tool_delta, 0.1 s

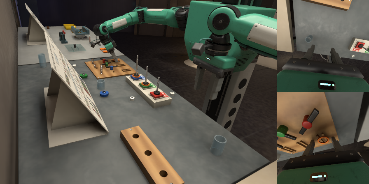R -121 434 1245, 44 89 10, -23 0 97, 60. L 228 269 532, 0 100 0, -47 0 88, 57. Base. Camera 453, 3 48 88, 100 -7 0

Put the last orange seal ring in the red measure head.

R500500500500500500487 B500500500
